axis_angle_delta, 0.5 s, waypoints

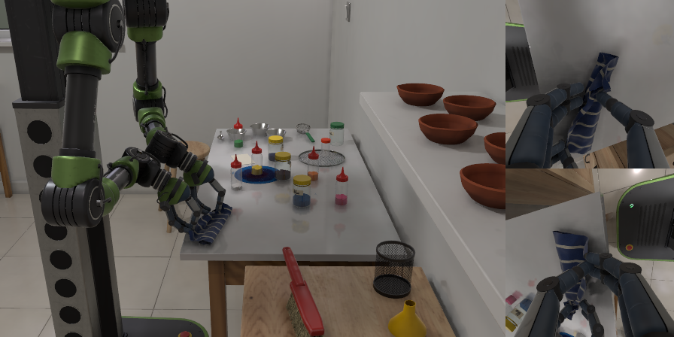R 234 -56 31, 35 3 -94, -94 5 -35, 0, tips 0 -2 143, 12 3 145, -12 4 145. L 279 54 38, 31 2 -95, 95 -5 31, 18, tips 0 18 146, 12 -17 147, -12 -17 147. Base. Camera 507 -1347 728, -7 93 -37, 100 7 -1

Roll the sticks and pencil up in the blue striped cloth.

right position: 0.0 0.0 0.0; gripper: 0.0; thumb: 0.0 0.7 -0.3; index: 0.0 -0.6 -0.3; middle: 0.0 -0.7 -0.3
left position: 0.8 0.7 0.7; rotation: -0.09 0.99 -0.09 11.0; gripper: 3.6; thumb: 0.0 1.0 0.0; index: 0.0 -1.0 0.0; middle: 0.0 -1.0 0.0
base: 0.0 0.0 0.0
